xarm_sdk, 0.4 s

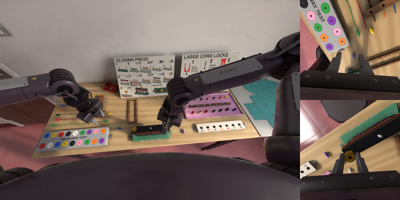R 326 -100 144, 0 0 -100, 39 92 0, 27. L 366 274 157, 0 0 -100, 90 -43 0, 42. Base. Head -2 56. Camera 126 -1 692, 55 -2 -83, -3 -100 0
right.set_servo_cartesian([326.2, -100.2, 143.5, -179.9, 0.0, 157.1])
right.set_gripper_position(211)
left.set_servo_cartesian([365.8, 273.7, 156.7, 180.0, 0.3, 64.7])
left.set_gripper_position(327)
base.move(0.0, 0.0, 0.0)
head.move(-1.6, 56.2)

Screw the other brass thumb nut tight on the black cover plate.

right.set_servo_cartesian([326.1, -101.5, 142.8, -179.9, 0.0, 157.0])
right.set_gripper_position(0)
left.set_servo_cartesian([365.7, 273.5, 156.8, 180.0, 0.2, 64.7])
base.move(0.0, -0.1, 0.0)
head.move(-1.7, 56.2)
